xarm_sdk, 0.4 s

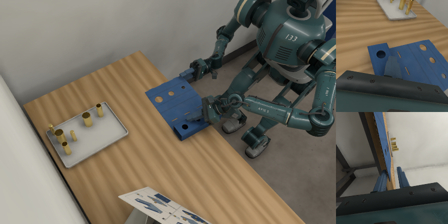R 464 -199 11, 100 -6 1, -1 6 100, 28. L 606 29 57, 67 -45 -59, -56 -83 0, 0. Base. Camera 1135 513 1099, -37 -44 -82, -80 60 4
right.set_servo_cartesian([464.4, -199.4, 10.6, 89.5, 3.7, 86.3])
right.set_gripper_position(216)
left.set_servo_cartesian([605.7, 29.1, 56.8, 179.9, -53.7, -33.8])
left.set_gripper_position(0)
base.move(0.0, 0.0, 0.0)

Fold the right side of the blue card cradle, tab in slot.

right.set_servo_cartesian([465.1, -198.7, 9.6, 89.6, 3.7, 86.4])
right.set_gripper_position(12)
left.set_servo_cartesian([605.5, 30.4, 45.0, 179.7, -52.1, -33.4])
left.set_gripper_position(3)
base.move(0.1, -0.1, 0.0)
